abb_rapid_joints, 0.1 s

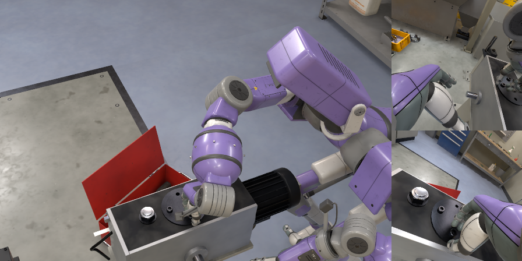R joints 158 -5 -111 63 106 -115 160, 609 -2 640, 0 -1 -100, -17 -99 1, 27, tips 15 26 125, 24 67 125, 6 67 125, -10 40 66. L joints 58 72 11 144 80 -74 96, 489 177 676, 7 -74 -66, -91 -33 27, 96, tips 15 12 123, 21 -106 124, 4 -106 125, -13 -107 122. Torso joints 5. Camera 959 648 1690, -33 -62 -71, -90 43 4
T_ROB_R: MoveAbsJ [157.6,-5.3,-111.1,63.1,106.4,-115.4,160.0], vmax, fine, tool0;
T_ROB_R: g_MoveTo 26.6;
T_ROB_R: Set_thumb [15.0,25.6,124.6];
T_ROB_R: Set_index [23.7,67.2,124.9];
T_ROB_R: Set_middle [6.4,67.2,124.9];
T_ROB_R: Set_ring [-10.2,39.9,66.3];
T_ROB_L: MoveAbsJ [58.2,71.6,10.8,144.1,80.5,-74.1,95.6], vmax, fine, tool0;
T_ROB_L: g_MoveTo 96.0;
T_ROB_L: Set_thumb [15.0,12.0,123.1];
T_ROB_L: Set_index [21.1,-105.6,124.2];
T_ROB_L: Set_middle [3.9,-106.2,125.3];
T_ROB_L: Set_ring [-12.6,-106.9,121.5];
Set_torso [5.2];

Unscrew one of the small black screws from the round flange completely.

T_ROB_R: MoveAbsJ [157.6,-5.1,-111.0,63.4,106.3,-115.2,159.9], vmax, fine, tool0;
T_ROB_R: g_MoveTo 21.0;
T_ROB_R: Set_thumb [15.0,30.6,124.6];
T_ROB_R: Set_index [23.7,65.2,125.9];
T_ROB_R: Set_middle [6.4,64.2,125.9];
T_ROB_R: Set_ring [-10.2,40.4,66.1];
T_ROB_L: MoveAbsJ [58.2,71.6,10.7,144.0,80.5,-74.1,95.6], vmax, fine, tool0;
